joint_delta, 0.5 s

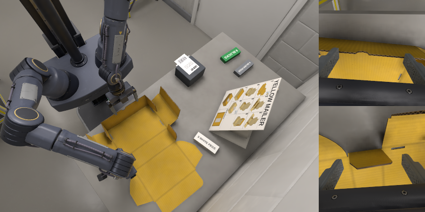R joints -1 62 22 65 -37 76 -57, 557 -88 72, -17 0 -98, -98 0 17, 100. L joints -35 31 -1 131 -54 29 82, 334 58 88, 23 0 -97, 1 100 0, 110. Torso joints 509. Base. Camera 730 -33 964, -31 23 -92, 59 80 0

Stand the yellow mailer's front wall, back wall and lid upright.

R501506498498499494501500 L527518501469506499466501 T499 B500500500
